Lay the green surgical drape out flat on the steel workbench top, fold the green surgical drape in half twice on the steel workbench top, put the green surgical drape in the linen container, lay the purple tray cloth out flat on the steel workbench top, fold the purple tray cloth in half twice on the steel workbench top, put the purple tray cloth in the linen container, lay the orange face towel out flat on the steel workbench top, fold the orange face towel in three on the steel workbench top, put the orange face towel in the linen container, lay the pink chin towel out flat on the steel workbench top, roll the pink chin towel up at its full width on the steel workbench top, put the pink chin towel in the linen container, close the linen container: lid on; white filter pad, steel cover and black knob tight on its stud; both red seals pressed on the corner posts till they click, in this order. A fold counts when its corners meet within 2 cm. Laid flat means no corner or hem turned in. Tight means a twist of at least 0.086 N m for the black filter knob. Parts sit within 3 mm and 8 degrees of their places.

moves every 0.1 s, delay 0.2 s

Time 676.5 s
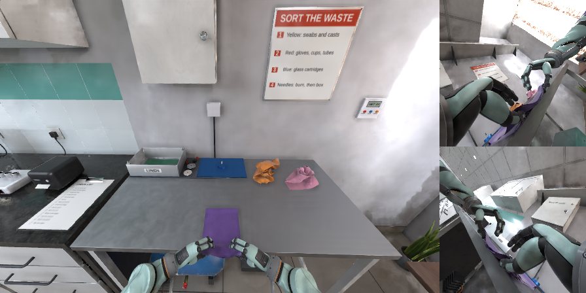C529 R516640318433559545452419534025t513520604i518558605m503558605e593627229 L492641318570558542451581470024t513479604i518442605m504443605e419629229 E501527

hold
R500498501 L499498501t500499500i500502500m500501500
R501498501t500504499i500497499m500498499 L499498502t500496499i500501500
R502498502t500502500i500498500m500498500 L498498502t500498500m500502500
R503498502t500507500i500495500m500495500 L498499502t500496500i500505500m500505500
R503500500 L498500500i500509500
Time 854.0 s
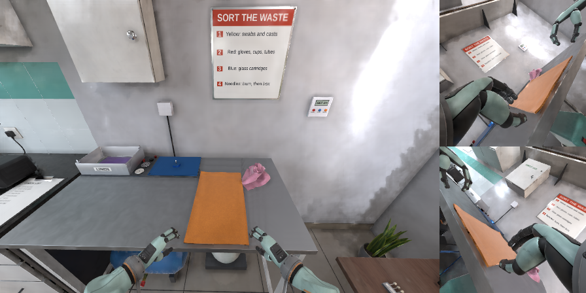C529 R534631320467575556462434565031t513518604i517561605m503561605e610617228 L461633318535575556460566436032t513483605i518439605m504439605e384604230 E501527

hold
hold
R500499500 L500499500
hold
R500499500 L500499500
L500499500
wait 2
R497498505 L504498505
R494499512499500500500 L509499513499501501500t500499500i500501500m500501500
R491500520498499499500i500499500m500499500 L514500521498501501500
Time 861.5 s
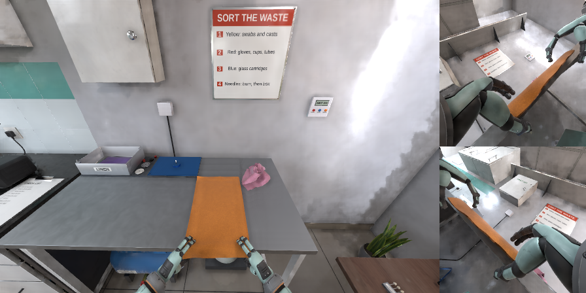C529 R524648321458558570471419550061t513503605i518576605m503576605e582629214 L474649320544558569469581451060t512497605i518424605m503424605e425628211 E501527

R503491495t500511500i500489500m500489500 L497490495t500490500i500511500m500511500
R503489495t500502500i500499500m500499500 L497489495t500490500i500507500m500507500
R502488497t500508499i500496499m500497499 L498488496t500490500i500505500m500505500
R501487498t500502500i500497500m500496500 L499487498t500491500i500505500m500505500
R501489499t500508500i500491500m500495500 L500490500t500497500i500505500m500505500
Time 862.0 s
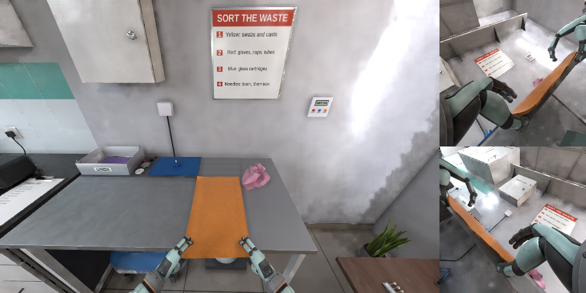C529 R526643320458559570471419551044t513511605i518568605m503568605e585628214 L473644319543558569469581450037t513486605i518436605m504436605e420627212 E501527

R501493500t500504500i500495500m500495500 L500493500t500496500i500505500m500505500
R500495500t500504500i500495500m500495500 L500495500t500497499i500502500m500502500
Rt500504500i500496500m500495500 Lt501490498i500505499m500503499
Rt500502500i500498500m500499500 Lt500497500i500502500m500501500
Rt500508498i500494499m500498499 Lt500494499i500505499m500503499
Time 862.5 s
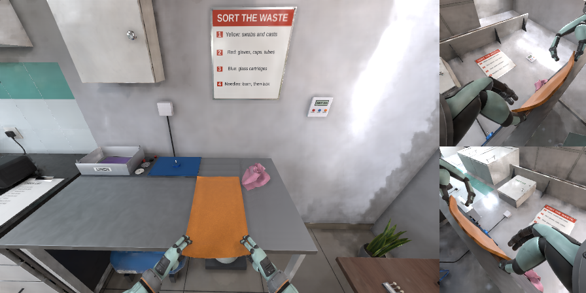C529 R526640320458558570471419551029t513518605i518559605m503560605e587628215 L472641318543558569469581451024t513478604i518442605m504441605e416626212 E501527

Rt500501500i500499500m500499500 Lt499504500i500499500m500500501
Rt500506499i500496499m500497499 Lt500503500
Rt501510498i500493498m500495499
Rt500499500i500502500m500500501
Ri500504501m500501501 Lm500500499
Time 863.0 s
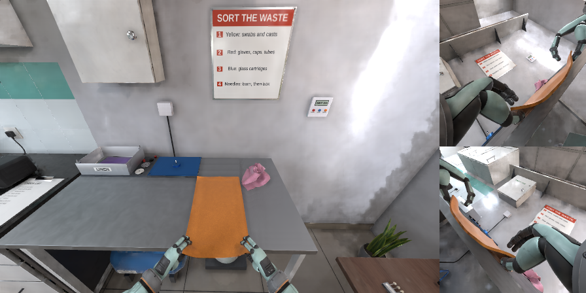C529 R526640320458558570471419551020t513524604i518555605m503557605e587628215 L472641318543558569469581451022t513478604i518443605m504442606e417626212 E501527

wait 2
Rt500498501
Rt500501501i500499500m500498500 Lt500499500m500501500
R501500499t500502500m500499500 L499499499m500500501
R501501498t500508498i500495499m500497499 L499501498t500494499i500503500m500502500
R501502498t500504500i500497500m500496500 L499502498t500497500i500502500m500503500
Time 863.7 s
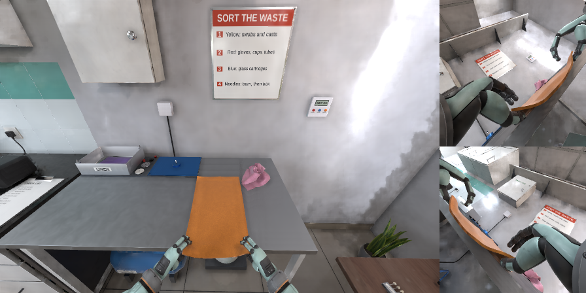C529 R526640320458558570471419551024t513521605i518557605m503557605e587628215 L472641318543558569469581451023t513478604i518443605m504442605e417626212 E501527

R502503498t500503500i500496500m500495500 L499503497t500497501i500504501m500505500
R502503498t500501501i500497501 L498503498t500498501i500504501m500505500
R501502498t500503500i500496500m500495500 L499502499t500497500i500504500m500505500
Rt500504500i500495500m500495500 L500501499t500495500i500507500m500505500
Rt500504500i500494500m500495500 Lt500495500i500507500m500505500
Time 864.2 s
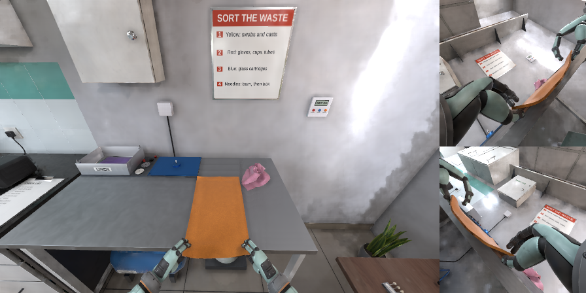C529 R527642319458558570471419551013t513527604i518552605m503551605e587627213 L472643317543558569469581451014t513474605i518447606m504448605e419626210 E501527

Rt500504500i500495500m500495500 Li500506500m500505500
Rt500504500i500494500m500495500 Lt500495500i500507499m500505500
Rt500504500i500494499m500495500 Lt500495500i500507499m500505500
Rt500505500i500493499m500494500 Lt500494499i500507498m500506499
Rt500507499i500493498m500494499 Lt499497499i500507498m500507499
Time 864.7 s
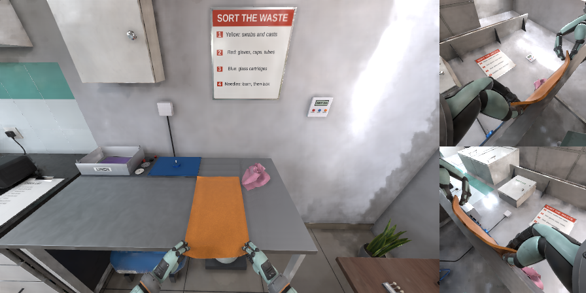C529 R527642318458558570471419551003t513531605i518547606m503545606e587627213 L472643317543558569469581451003t513470605i518454606m504454606e419626210 E501527

Rt500504499i500494498m500496499 Li499503499m500507499
Rt501512496i499492497m501495497 Lt500489497i499507498m500503498
Rt502519493i498489495m501493496 Lt501481494i498511496m501505497
Rt502524491i498486494m501492495 Lt502475491i498515494m501506495
hold
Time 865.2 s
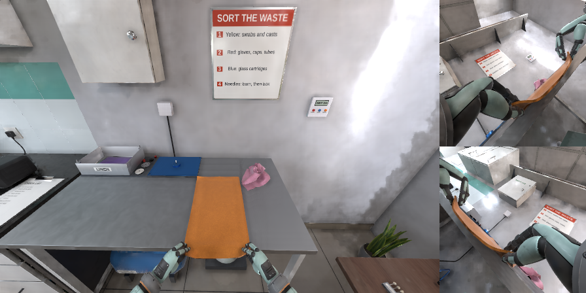C529 R527642318458558570471419551000t513530606i518543606m503542606e587627213 L472643317543558569469581451001t513471606i518456606m503458606e419626210 E501527

hold
hold
R501495501498499499500 L500494501498501502500m500508496
R501489503496498497500 L500488503495503504500t501476491
R500483506492496495500 L501481506493505505500
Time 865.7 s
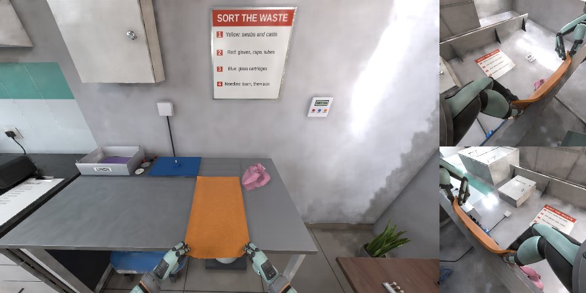C529 R527641319458559569470419551000t511531605i514544606m503542606e588627214 L472642317543560568468580450000t514470606i519457606m504457606e415625212 E501527

R500478509489495493500 L500478509490505506500e423450576
R500477510488494492500e552468560 L498478511488505508500e437439581
R501478512488494492500e543462563 L497479512488506509500i497515493e460439572
R501478513487494493500e532459562 L499479514488506509500t501475490
R501478514487495493500e523456559 L501478515487505509500
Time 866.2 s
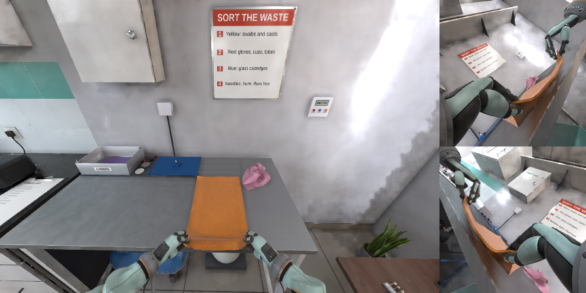C529 R527631323462576552456435562000t511531605i514544606m503541606e612614240 L472632321540576551453565440000t514470606i519457606m504457606e383599247 E501527

R501479517487495493500e516453556 L501479516487505508500
R500480519487495493500 L501480517487505508500
R500483520487495492500 L501483519487504508500
R500486522488496492500 L501485521487503507500
R500487524488498493500 L502487522487503507500
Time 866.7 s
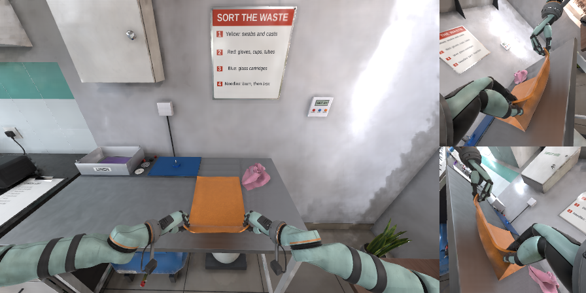C529 R526623331468590531444456570000t511531605i514544606m503541606e619595264 L471624329531590530441543432000t513469606i516456606m504458606e380576269 E501527

R500488524487499493500 L502488523488502508500
R501491523487500493500 L503490523488500508500
R500493523488501495500 L503493522488499506500
R500497522489505497500 L501496521488495504500
R500501521489509499500 L501500521489491502500
